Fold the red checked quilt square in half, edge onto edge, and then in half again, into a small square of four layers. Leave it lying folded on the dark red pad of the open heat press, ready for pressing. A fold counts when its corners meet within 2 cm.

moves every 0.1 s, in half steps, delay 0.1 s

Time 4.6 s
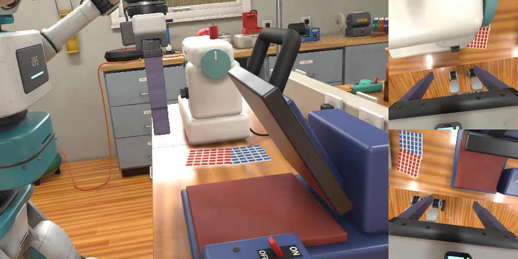C517 R481542402500600500511500401128e425488353 L470536502500600500511500401128e428482564

hold
R500494500 L500496500
R500482500e500482500 L500482500e500482500
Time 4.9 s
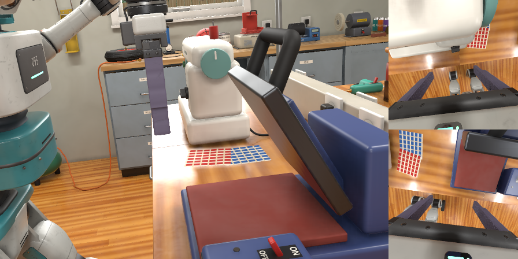C517 R481542402500600500511500401128e425488353 L470536502500600500511500401128e428482564

R500466500e500464500 L500466500e500464500
R500454500e500456500 L500454500e500456500
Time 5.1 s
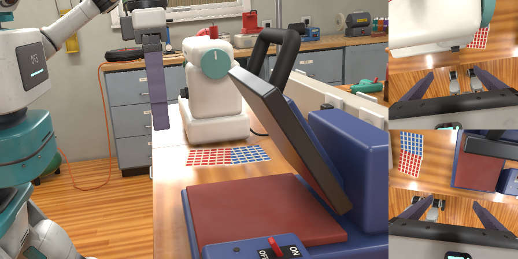C517 R481538402500600500511500401128e425484353 L470532502500600500511500401128e428478564

R500448500e500456502 L500448500e500456498
R500454500e500458502 L500452500e500458498
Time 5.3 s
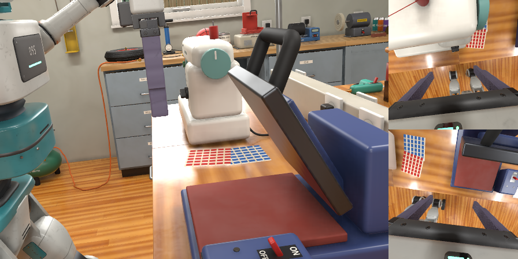C517 R481532402500600500511500401128e425479354 L470526502500600500511500401128e428473563

R500462500e500460500 L500462500e500460500
R500462500e500460500 L500462500e500460500
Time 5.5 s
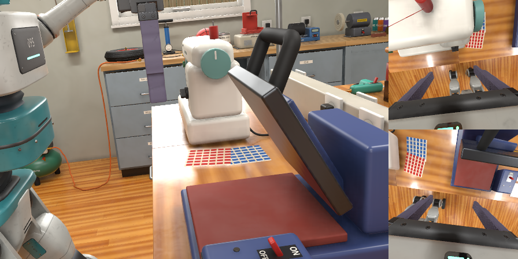C517 R481527402500600500511500401128e425474354 L470522502500600500511500401128e428469563

R500464500e500462498 L500464500e500462502
R500476500e500468498 L500476500e502468504
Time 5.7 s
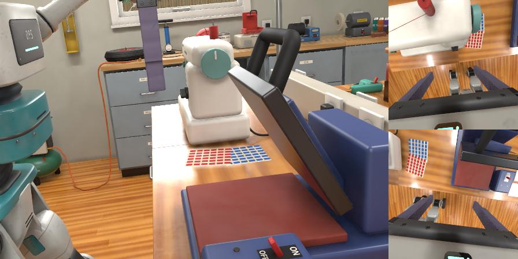C517 R481523402500600500511500401128e425470353 L470517502500600500511500401128e428464563

hold
hold
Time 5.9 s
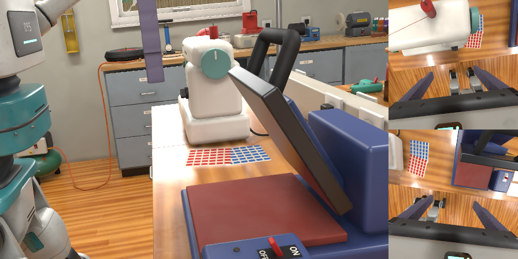C517 R480522402500600500511500401128e425468353 L470516502500600500511500401128e428462564

hold
L500498500
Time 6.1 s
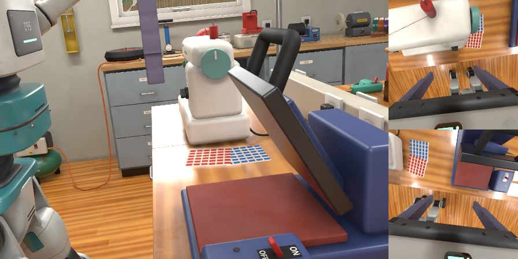C517 R481522402500600500511500401128e425468353 L470517502500600500511500401128e428463564

hold
R502504506500500500494
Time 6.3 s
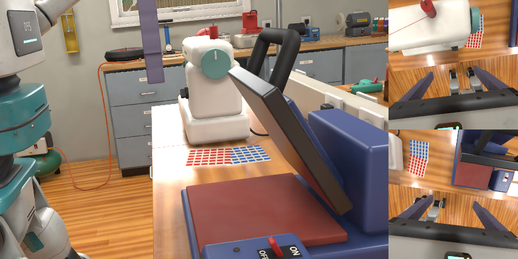C517 R481522402500600500511500401128e425468353 L470517502500600500511500401128e428463564

R505520520500502500500
R511536534500504500485
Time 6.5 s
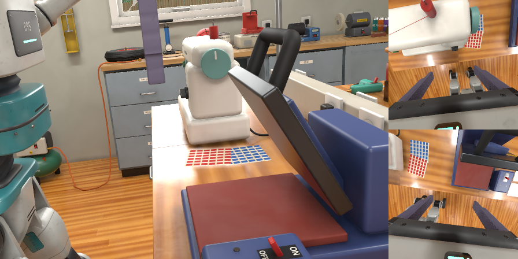C517 R481524404500600500511500401123e426468354 L470517502500600500511500401128e428463564

R514548547498506500500
R516558557498506500488
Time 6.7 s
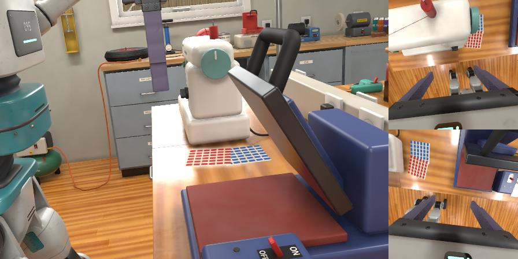C517 R483529409500600499508499400113e430468357 L470516502500600500511500401128e428463564

R520566563500508498500
R522570567500508498488e544502546
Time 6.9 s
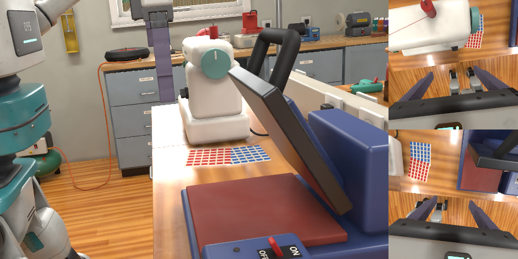C517 R485537416500600499505499400101e435469361 L470517502500600500511500401128e428462564

R524574571500508500500e550502558
R525576575500508500488
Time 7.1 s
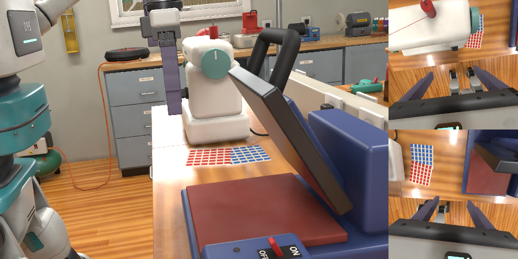C517 R487545424499600498502498400089e440469368 L470516502500600500511500401128e428462564

R525578575500508498500
R525576573500508498488
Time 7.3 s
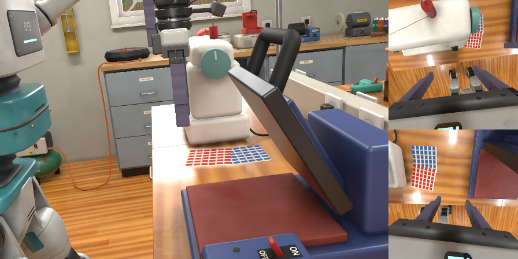C517 R490554432500600498499498400077e446471375 L470517502500600500511500401128e428462564

R526574571500508498500
R524570569500508498491
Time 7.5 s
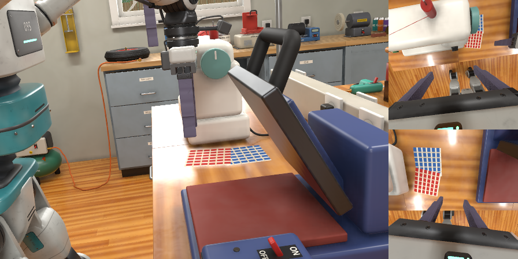C517 R493562440500600497496497400065e452475383 L470516502500600500511500401128e428462564

R522562563500508500500e532528567
R520554553500506500494
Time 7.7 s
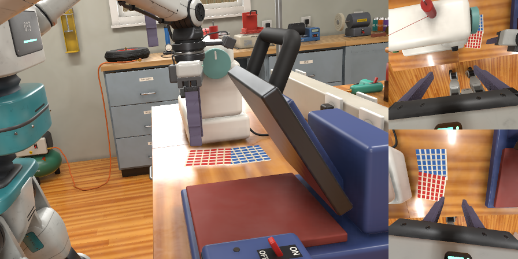C517 R495570447499600497493497400056e456478391 L470517502500600500511500401128e428462564

R517546543500504498500
R513532532500504498500
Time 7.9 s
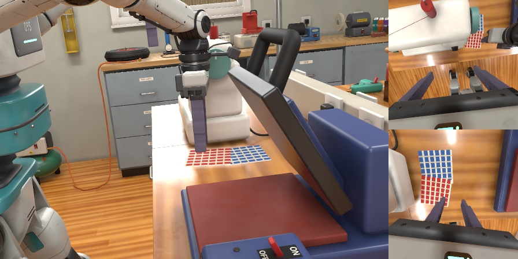C517 R497575452499600496491496400050e458482397 L470517502500600500511500401128e428463564

R507514516
hold
